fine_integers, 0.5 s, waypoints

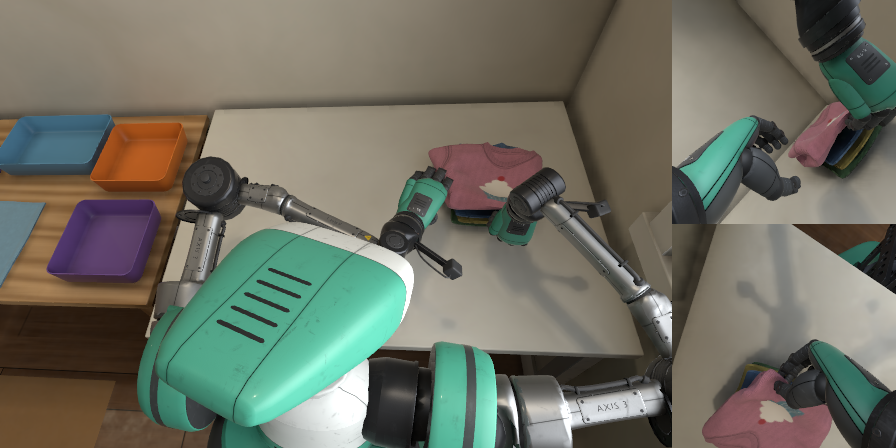R 540 -316 880, 81 -6 -58, -58 5 -81, 1, tips 18 42 123, 20 59 126, 4 57 125, -13 51 121, -28 53 109. L 519 -149 924, 60 -12 -79, -74 30 -60, 52, tips 15 -13 125, 21 -80 125, 4 -80 126, -12 -80 121, -27 -82 110. Base. Camera -11 -117 1642, 52 18 -84, 20 -98 -9
53968,-31642,88029,-15906,17229,-8851,79,1751,4210,12293,2021,5878,12606,400,5701,12538,-1289,5073,12123,-2772,5255,10919,51855,-14892,92405,-15046,21425,-6501,5178,1499,-1336,12454,2111,-8004,12526,432,-8024,12564,-1243,-8049,12132,-2732,-8219,10955,0,0,0

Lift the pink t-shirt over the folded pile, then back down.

53954,-31647,88056,-15902,17226,-8848,0,1921,6643,11083,1974,4039,11866,488,4861,12127,-1287,5055,12115,-2765,5251,10919,48004,-17667,88381,-16629,17878,-7999,5212,1513,-1371,12448,2109,-8022,12527,434,-8030,12560,-1239,-8040,12129,-2728,-8237,10952,2,-6,0
